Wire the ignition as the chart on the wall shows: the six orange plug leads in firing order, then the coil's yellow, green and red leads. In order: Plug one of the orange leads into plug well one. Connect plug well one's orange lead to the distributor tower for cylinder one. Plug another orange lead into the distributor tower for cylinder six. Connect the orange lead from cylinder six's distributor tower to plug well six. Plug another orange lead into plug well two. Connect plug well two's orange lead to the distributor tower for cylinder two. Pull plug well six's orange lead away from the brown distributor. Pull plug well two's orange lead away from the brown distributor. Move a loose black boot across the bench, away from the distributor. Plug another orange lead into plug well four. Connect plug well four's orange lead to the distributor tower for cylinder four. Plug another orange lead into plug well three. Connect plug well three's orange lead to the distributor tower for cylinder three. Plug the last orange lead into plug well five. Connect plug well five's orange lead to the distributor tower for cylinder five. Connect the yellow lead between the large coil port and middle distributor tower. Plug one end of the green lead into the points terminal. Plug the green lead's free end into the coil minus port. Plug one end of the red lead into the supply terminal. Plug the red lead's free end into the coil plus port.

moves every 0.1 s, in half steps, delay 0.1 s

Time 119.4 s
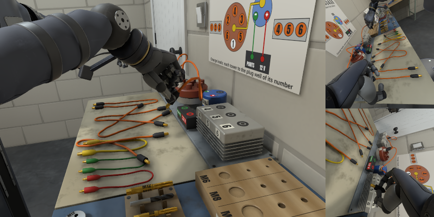C522 R506544367562578490516500599003t518533607i518557609m506545563r490542556l478542551e431515282 L449546485486599491447500585012t517472606i517434608m507457574r490460566l478461559e376513545

R594504489495506466500
R596506492495506466500e523534525
R594508491493506466500
R586510492495504468500
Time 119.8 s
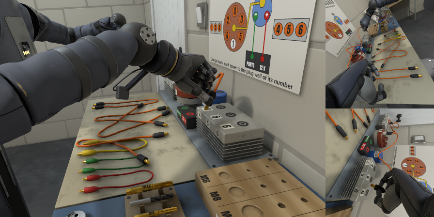C522 R527544365579560483520500598003t518533607i518557609m506545563r490543556l478542551e436523288 L449546485486599491447500585012t517472606i517434608m507457574r490460566l478461559e376512545

R573520493496504472500
R554528495496504479500
R533534499497502487500
R515524499
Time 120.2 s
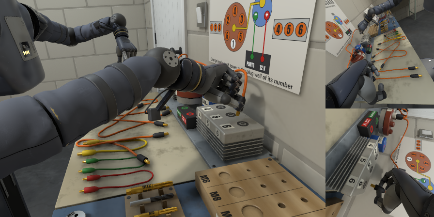C522 R540549363586546480522500597003t518533607i518557609m506545563r490543556l478542551e438530293 L449546485485599491447500585012t517472606i517434608m507457574r490460566l478461559e376512545

R504510501
R500500502500500498500
hold
hold
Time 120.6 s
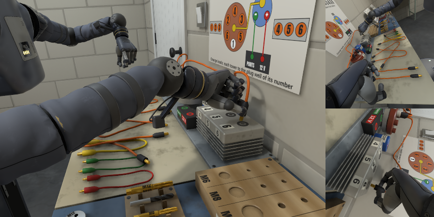C522 R540550363587545480522500597003t518533607i518557609m506545563r490543556l478542551e438531293 L449546485485599491447500585012t517472606i517434608m507457574r490460566l478461559e376512545

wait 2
R498502498
R499504496
R498506491
hold
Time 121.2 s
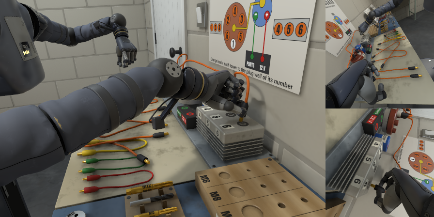C522 R540551362587545480522500597003t518533607i518557609m506545563r490542556l478542551e437531293 L449546485485599491447500585012t517472606i517434608m507457574r490460566l478461559e376512545

hold
hold
hold
R506498501
R510498502
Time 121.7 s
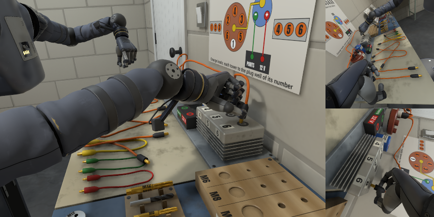C522 R540551362587545480522500597003t518533607i518557609m506545563r490542556l478542551e437531293 L449546485485599491447500585012t517472606i517434608m507457574r490460566l478461559e376512545

hold
hold
hold
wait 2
R500504500
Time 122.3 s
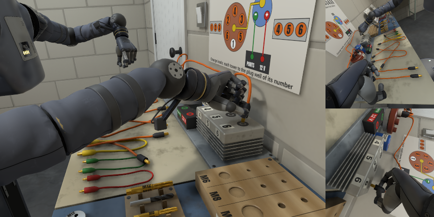C522 R541551363587545480522500597003t518533607i518557609m506545563r490543556l478542551e438531293 L449546485485599491447500585012t517472606i517434608m507457574r490460566l478461559e376512545

R500508500
R500508500
R500508500t502522485i506476480r500501500
R496506499
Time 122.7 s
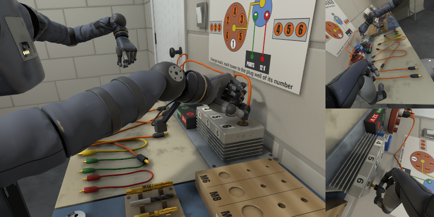C522 R541553363587545480522500597003t518533607i518557609m506545563r490543556l478542551e437532294 L449546485485599491447500585012t517472606i517434608m507457574r490460566l478461559e376512545

R494504501
R492504500
R492506500
R492508500
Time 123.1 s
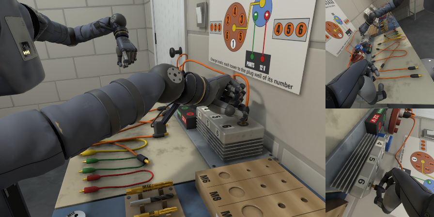C522 R541553363587545480522500597002t518534607i518557609m506545563r490543556l478542551e437532293 L449546485485598491447500585012t517472606i517434608m507457574r490460566l478461559e375512545

R494508501
hold
hold
hold
R494510501
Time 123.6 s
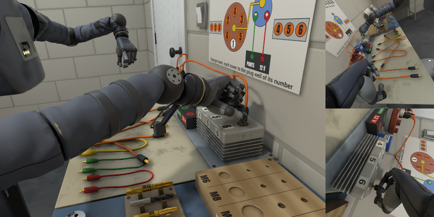C522 R541553363587544480522500597002t518534607i518557609m506545563r490543556l478542551e437532294 L449546485485598491447500585012t517472606i517434608m507457574r490460566l478461559e375512545

R493512503
R492514500
R490512498
R491514496
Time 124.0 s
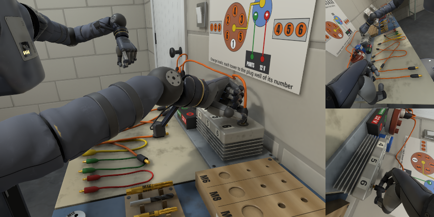C522 R540554363587544480522500597002t517534607i518557609m506545563r490543556l478542551e436533294 L449546485485599491447500585012t517472606i517434608m507457574r490460566l478461559e376512545

R497514493
R499516494t503524484i506475481
R501516496
R500518498
